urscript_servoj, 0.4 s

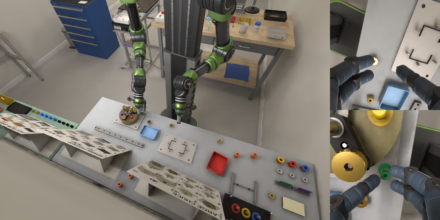R joints -33 -26 105 -15 -42 -156, 312 -92 900, -1 0 -100, -96 -29 1, 12, tips 0 -15 146, 12 14 147, -12 14 147. L joints -17 -34 129 -25 -63 -138, 302 199 1014, -1 0 -100, 94 34 -1, 30, tips 0 24 145, 12 -23 146, -12 -22 147. Torso joints 838. Base. Camera 762 405 1808, -48 -32 -81, -50 86 -4
servoj([-0.5751, -0.4535, 1.8302, -0.2639, -0.7243, -2.7187]) # right
rq_move(230) # right
set_thumb([0.000, -0.015, 0.146]) # right
set_index([0.012, 0.014, 0.147]) # right
set_middle([-0.012, 0.014, 0.147]) # right
servoj([-0.2889, -0.5970, 2.2451, -0.4428, -1.1065, -2.4158]) # left
rq_move(195) # left
set_thumb([0.000, 0.024, 0.145]) # left
set_index([0.012, -0.023, 0.146]) # left
set_middle([-0.012, -0.022, 0.147]) # left
set_torso([0.838])
set_base([0.000, 0.000, 0.0000])

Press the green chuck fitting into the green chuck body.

servoj([-0.5796, -0.4600, 1.8357, -0.2682, -0.7244, -2.7121]) # right
rq_move(255) # right
set_thumb([0.000, -0.005, 0.146]) # right
set_index([0.012, 0.006, 0.146]) # right
set_middle([-0.012, 0.004, 0.147]) # right
rq_move(194) # left
set_middle([-0.012, -0.023, 0.147]) # left
set_base([0.000, 0.000, 0.0001])
